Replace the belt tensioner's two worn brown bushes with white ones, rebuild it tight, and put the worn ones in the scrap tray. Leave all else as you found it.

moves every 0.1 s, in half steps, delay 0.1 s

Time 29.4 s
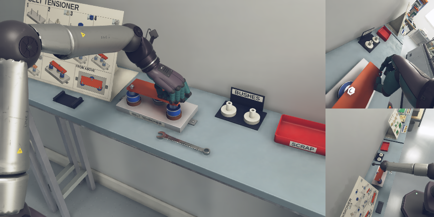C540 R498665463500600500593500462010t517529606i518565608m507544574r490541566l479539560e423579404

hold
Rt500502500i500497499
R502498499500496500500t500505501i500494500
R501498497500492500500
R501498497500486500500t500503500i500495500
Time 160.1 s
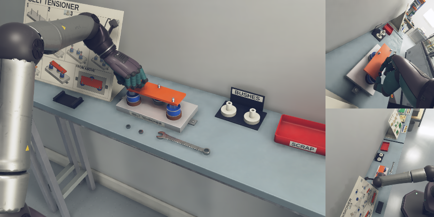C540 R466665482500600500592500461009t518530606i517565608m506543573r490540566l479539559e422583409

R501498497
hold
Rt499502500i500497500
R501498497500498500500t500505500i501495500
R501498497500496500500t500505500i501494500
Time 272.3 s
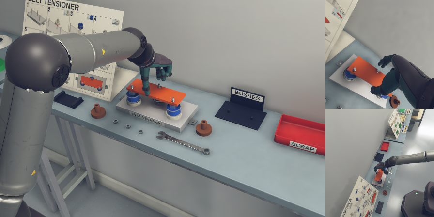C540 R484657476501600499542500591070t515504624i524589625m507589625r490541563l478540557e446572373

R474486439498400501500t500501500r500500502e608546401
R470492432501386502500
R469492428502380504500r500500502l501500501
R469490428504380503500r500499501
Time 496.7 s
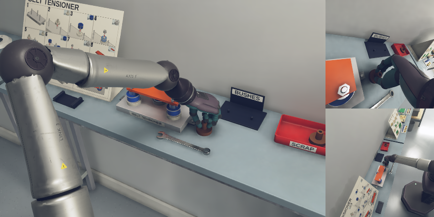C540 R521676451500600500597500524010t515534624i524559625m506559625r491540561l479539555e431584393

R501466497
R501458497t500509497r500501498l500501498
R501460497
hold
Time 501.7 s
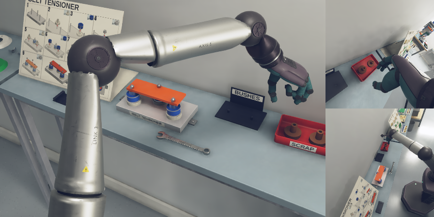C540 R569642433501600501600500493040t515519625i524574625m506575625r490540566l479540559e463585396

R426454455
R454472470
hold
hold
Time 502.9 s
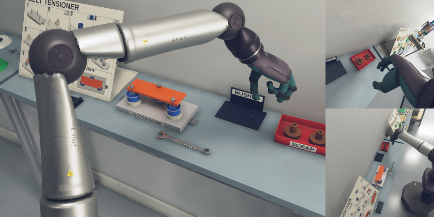C540 R557634426500600500600500493040t515519625i524574625m506575625r490540566l478539560e450577387

done
